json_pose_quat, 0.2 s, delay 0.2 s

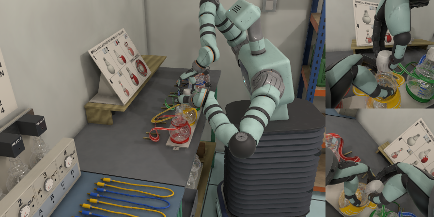R 414 58 975, 1 0 -100, 98 -21 0, 32, tips 12 16 104, 21 59 105, 5 61 105. L 416 59 919, -12 -76 -64, -97 23 -9, 42, tips 14 -9 105, 20 -58 105, 5 -68 104. Base. Camera 486 1394 1596, 3 -88 -47, -100 -1 -5
{"right": {"position": [0.414, 0.058, 0.975], "rotation": [0.001, 0.779, 0.627, 0.003], "gripper": 0.032, "thumb": [0.012, 0.016, 0.104], "index": [0.021, 0.059, 0.105], "middle": [0.005, 0.061, 0.105]}, "left": {"position": [0.416, 0.059, 0.919], "rotation": [0.307, 0.547, -0.722, 0.292], "gripper": 0.042, "thumb": [0.014, -0.009, 0.105], "index": [0.020, -0.058, 0.105], "middle": [0.005, -0.068, 0.104]}, "base": [0.000, 0.000, 0.000]}

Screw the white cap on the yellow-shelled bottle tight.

{"right": {"position": [0.415, 0.057, 0.972], "rotation": [0.000, 0.707, 0.707, 0.001], "gripper": 0.047, "thumb": [0.012, 0.008, 0.104], "index": [0.021, 0.068, 0.105], "middle": [0.006, 0.070, 0.105]}, "left": {"position": [0.416, 0.059, 0.918], "rotation": [0.307, 0.548, -0.722, 0.292], "gripper": 0.027, "thumb": [0.014, -0.030, 0.101], "index": [0.019, -0.047, 0.102], "middle": [0.005, -0.059, 0.103]}}
